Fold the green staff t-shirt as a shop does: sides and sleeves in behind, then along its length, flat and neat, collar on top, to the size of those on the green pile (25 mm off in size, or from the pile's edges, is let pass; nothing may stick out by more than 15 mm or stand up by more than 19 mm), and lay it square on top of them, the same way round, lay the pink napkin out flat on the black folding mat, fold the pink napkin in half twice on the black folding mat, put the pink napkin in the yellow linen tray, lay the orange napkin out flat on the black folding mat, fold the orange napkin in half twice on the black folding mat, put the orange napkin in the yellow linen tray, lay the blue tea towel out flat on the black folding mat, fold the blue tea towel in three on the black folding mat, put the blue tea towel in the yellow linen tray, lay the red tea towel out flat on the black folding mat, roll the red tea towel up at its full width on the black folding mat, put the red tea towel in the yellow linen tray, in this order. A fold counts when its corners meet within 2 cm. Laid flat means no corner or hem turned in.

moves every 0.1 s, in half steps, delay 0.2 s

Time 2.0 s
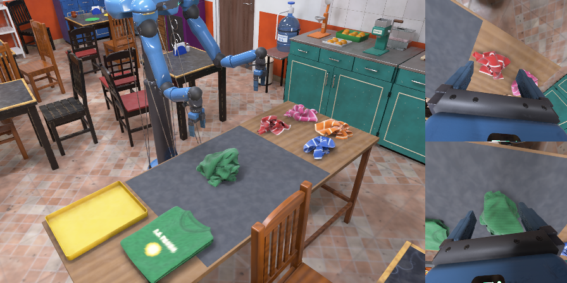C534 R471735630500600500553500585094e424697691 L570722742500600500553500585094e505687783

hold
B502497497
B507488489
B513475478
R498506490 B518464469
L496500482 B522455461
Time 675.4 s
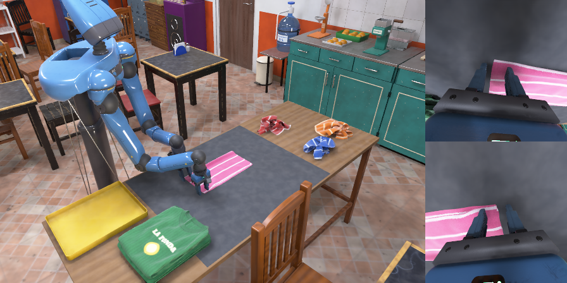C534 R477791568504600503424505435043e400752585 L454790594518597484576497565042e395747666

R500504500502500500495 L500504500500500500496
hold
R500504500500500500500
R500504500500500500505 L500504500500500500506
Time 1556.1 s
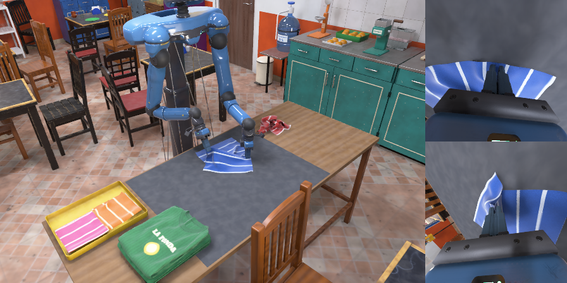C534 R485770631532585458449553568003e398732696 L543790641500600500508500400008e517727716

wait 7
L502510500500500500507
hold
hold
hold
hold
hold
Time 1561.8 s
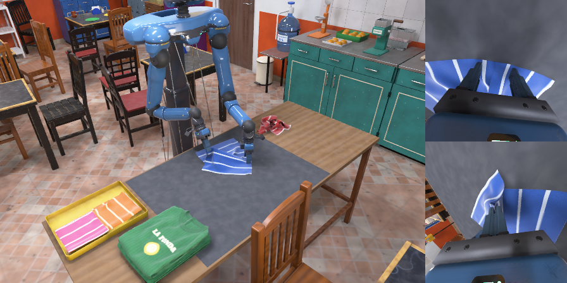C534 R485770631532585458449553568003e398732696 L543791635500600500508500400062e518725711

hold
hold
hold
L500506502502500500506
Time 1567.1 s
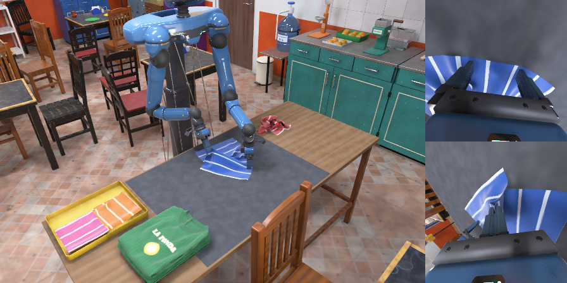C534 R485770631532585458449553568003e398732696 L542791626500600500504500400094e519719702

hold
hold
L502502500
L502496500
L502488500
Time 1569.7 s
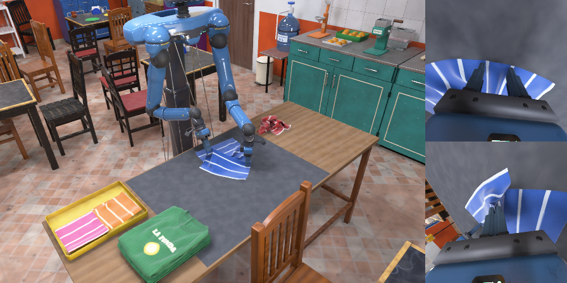C534 R485770631531585458449552568003e398732696 L542790625500600500490500400048e519719701

L500510500500500500490
L500510500500500500490
L500510502500500502490
hold
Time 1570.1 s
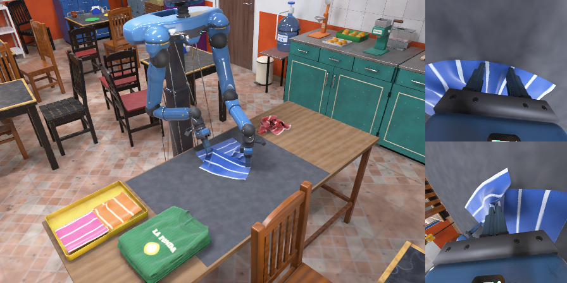C534 R485770632532585458449553568003e398732696 L542791625500600500491500400048e519718700

hold
hold
L500510502500500500494
hold
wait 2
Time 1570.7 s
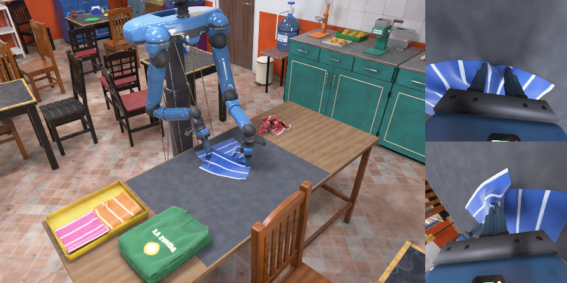C534 R485770631532585458449553568003e398732696 L542791625500600500491500400039e519718701

L500510502500500500490
hold
L500510502500500500509
hold
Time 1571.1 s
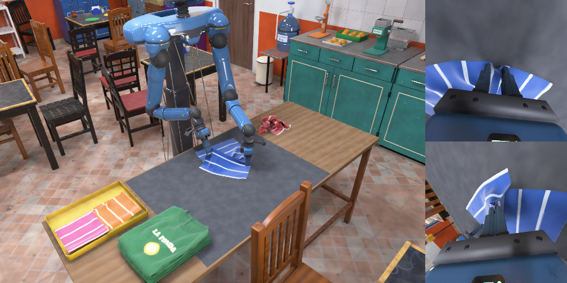C534 R485770631532585458449553568003e398732696 L542791625500600500490500400025e519718701

hold
hold
L500510504502500502490
L500508504502500502490
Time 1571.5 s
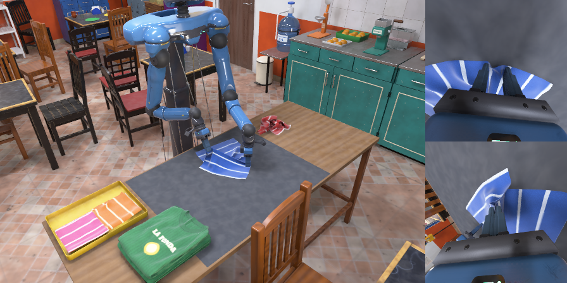C534 R485770631532585458449553568003e398732696 L542791625500600499490499400034e519718700

L500508504500500500490
hold
L498508504500500500494
L498508504500500500503
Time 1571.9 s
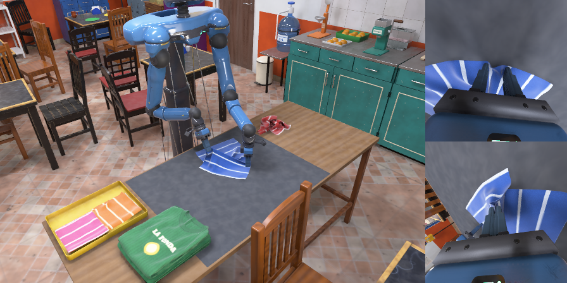C534 R485770631532585458449553568003e398732696 L542791625500600500490500400032e519718700

hold
L498508502502500500496
hold
L500508504500500502500
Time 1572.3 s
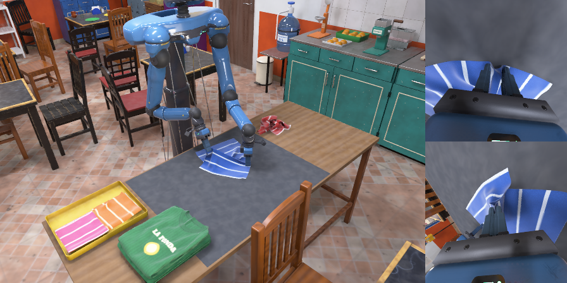C534 R485770631532585458449553568003e398732696 L542791625500600499490499400027e519718701

hold
L498508504500500500490
hold
L498508502502500500494
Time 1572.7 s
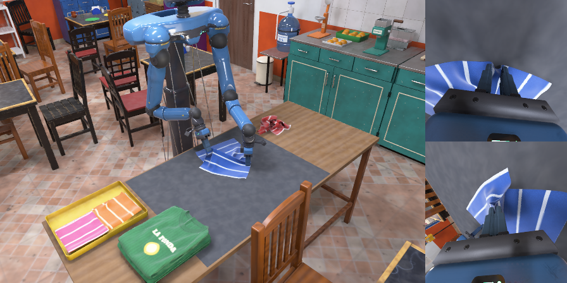C534 R485770631532585458449553568003e398732696 L542791625500600500490500400021e519718701

hold
L500506502
hold
L500506502500500502493
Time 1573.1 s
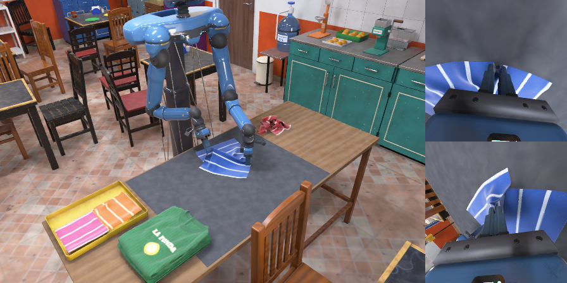C534 R485770631532585458449553568003e398732696 L542791625501600500490500400015e519718701

hold
L498506502500500500500
hold
L498506504500500500494
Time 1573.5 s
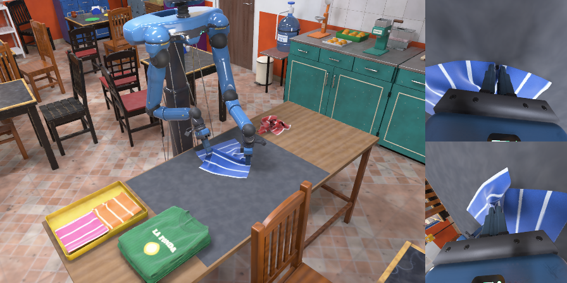C534 R485770631532585458449553568003e398732696 L542791625500600500490500400012e519718701

hold
L500506502500500500495
L500506502502500500495
L500506502502500500495
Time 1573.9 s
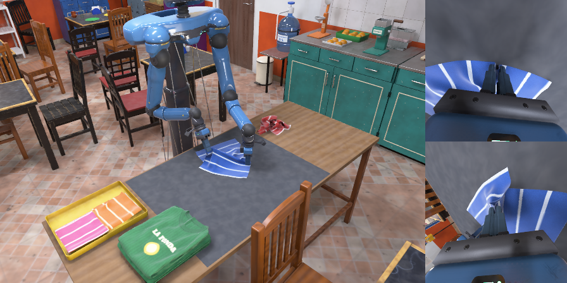C534 R485770631532585458449553568003e398732696 L542791625500600499490499400010e519719701

hold
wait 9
L500506502500500502514
L500506502500500502508
hold
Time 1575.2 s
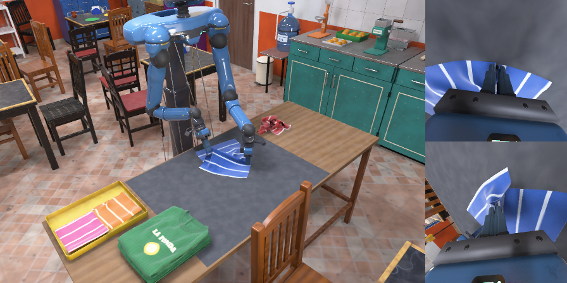C534 R485770631532585458449553568003e398732696 L542791625501600500490500400010e519718701

hold
hold
hold
L498504502500500500510
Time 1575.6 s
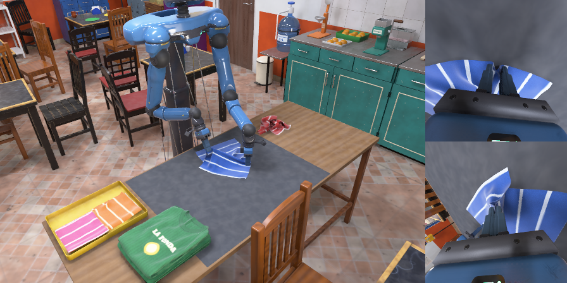C534 R485770631532585458449553568003e398732696 L542791625500600500490500400018e519718701

hold
hold
hold
hold
hold
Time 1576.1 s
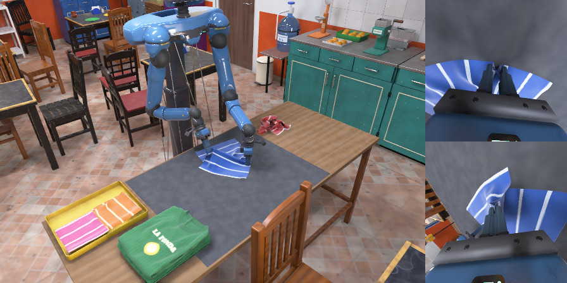C534 R485770631532585458449552568003e398732696 L542791625500600500490500400018e519718701

L500506502500500500510
hold
hold
hold
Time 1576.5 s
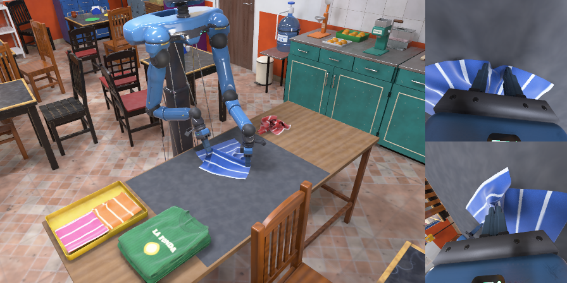C534 R485770631532585458449553568003e398732696 L542791625500600499490499400038e519718701

L500506504502500500508
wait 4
L500504502
L500500502
L500490502
L500486500
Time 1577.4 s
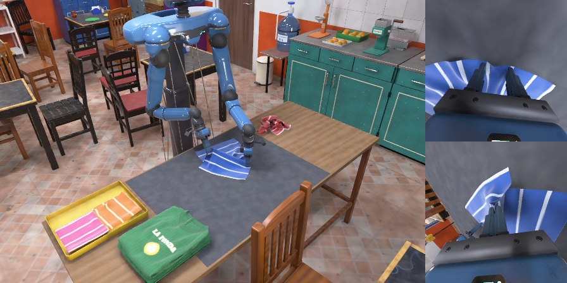C534 R485770631532585458449553568003e398732696 L542791625500600500490500400046e519718701

L498490492
L498496490
L498504494
L498508500
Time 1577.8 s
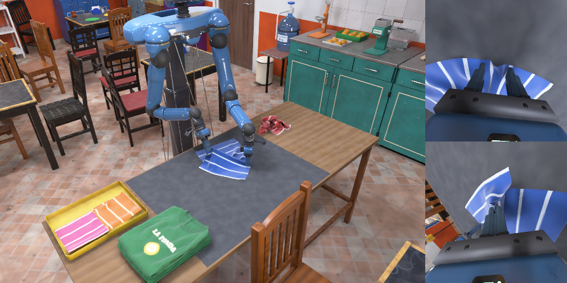C534 R486770631531585458449552568003e398732696 L542789625500600500490500400046e519718700

L500510500
L500510500
L500508500
L500508502
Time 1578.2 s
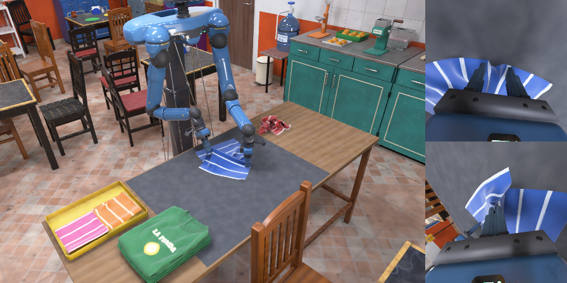C534 R485770631532585458449552568003e398732696 L542790624500600500490500400046e519717699

hold
hold
L500506500500500500491
hold
hold
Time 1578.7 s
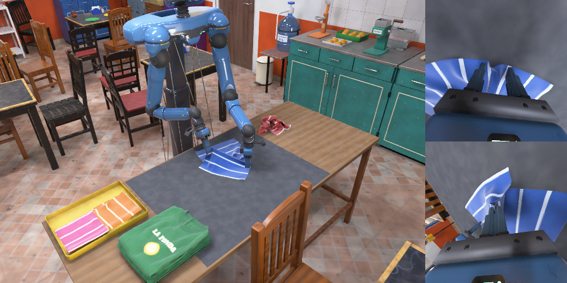C534 R485770631532585458449553568003e398732696 L542791624500600500490500400046e519717699

hold
hold
hold
L500508502500500502495
hold
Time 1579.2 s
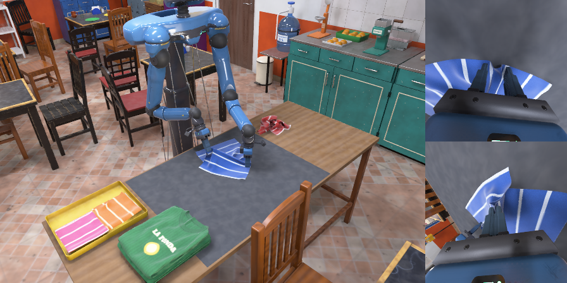C534 R485770631532585458449553568003e398732696 L542791624501600500490500400037e519717699

hold
hold
L500506502500500500492
hold
hold
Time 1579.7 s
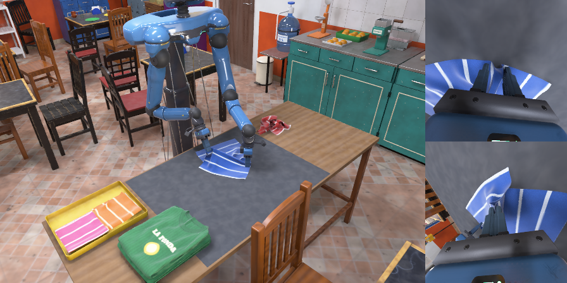C534 R485770631532585458449553568003e398732696 L542791624500600500490500400032e520717699

hold
L500506502500500500493
hold
hold
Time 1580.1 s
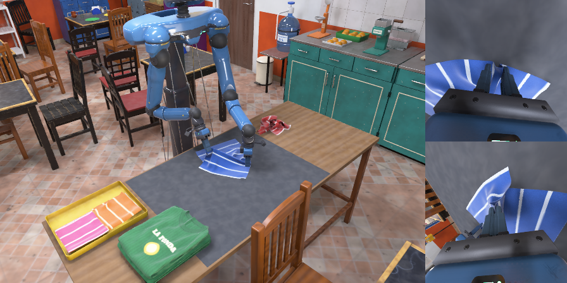C534 R485770631532585458449553568003e398732696 L542791624500600499490500400025e519717699

hold
L500506502502500500492
hold
hold
hold
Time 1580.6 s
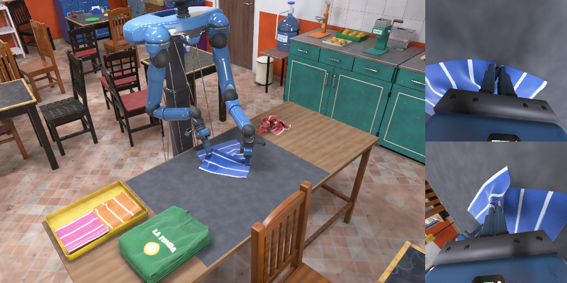C534 R485770631532585458449553568003e398732696 L542791624500600500490500400012e519717699

L500506502500500500497
L500506502500500500504
L500506502500500500490
hold
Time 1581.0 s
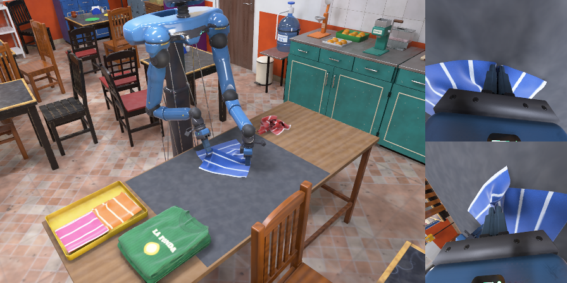C534 R485770631532585458449553568003e398732696 L542791624500600500490500400006e519717699

hold
hold
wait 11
R502496496 L504492508496492500500
R502494490502500502500 L508476514490484500500
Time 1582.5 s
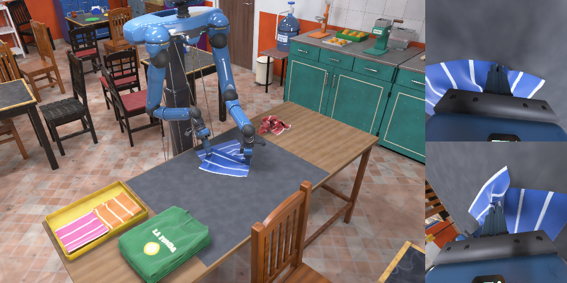C534 R485770631532585458449553568003e398732696 L542791624500600500490500400003e519717699

R504490486504500504500 L512462518488482500500
R506488484504500504500 L512454520490482500500
R508486482 L512456520490480498500
R512484480502500502500 L512462520490480496500
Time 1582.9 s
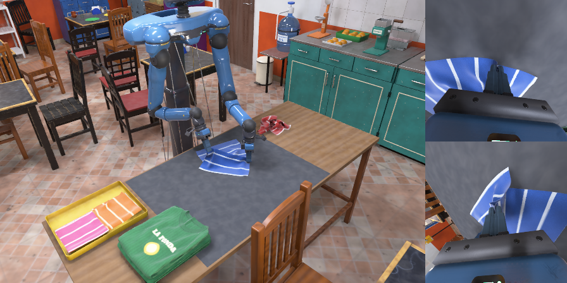C534 R486769629530586460448550569003e401733695 L544785627501600493501493400003e519722706

R514484478504500502500 L512464520490480496500
R514482478 L512464522490480498500
R516480478502500502500 L512464522490480498500
R516478478502500502500 L510464522490480498500
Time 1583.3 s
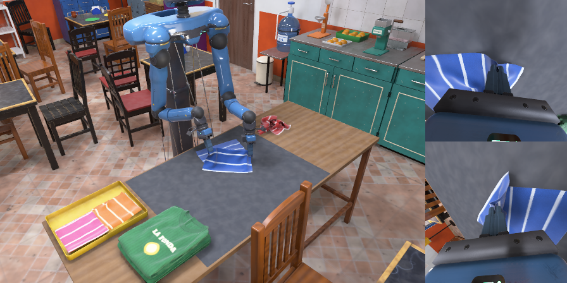C534 R489765624529588462448548570003e408734692 L546776631505599485516484403003e517727714

R516478478502500502500 L510464522488480498500
R518480478502500502500 L510464522488480496500
R520478480504500502500 L510462524490480496500
R520474482504500502500 L512458524492480496500
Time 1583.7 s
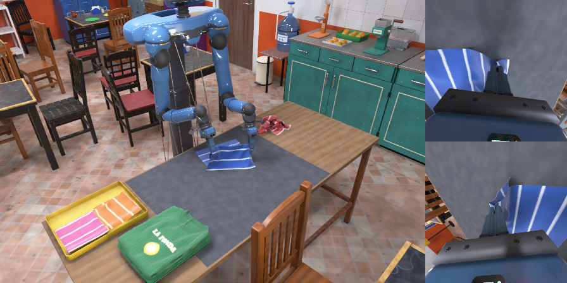C534 R493761619528589463447546571003e415736687 L549768636510597477530475408003e516730721

R518472482502500502500 L512456524492482496500
R516472480502500502500 L512456528490482498500
R518472478502500502500 L510458528490482498500
R518474478502500502500 L508462526490482496500
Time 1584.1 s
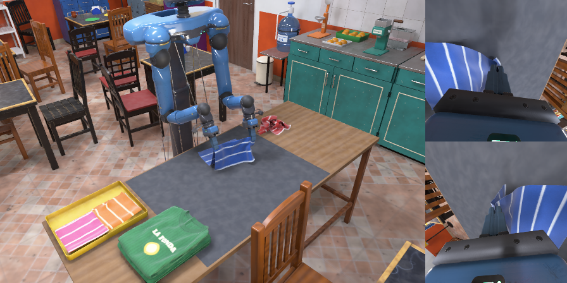C534 R497755615526590466446543572003e423736681 L551758642516595472542468415003e514732726

R518480478504500504500 L508472518490482496500
R520488476 L508482508492484496500
R524504470502500502500 L514500490496490498500
R527516466 L520516474500496500500
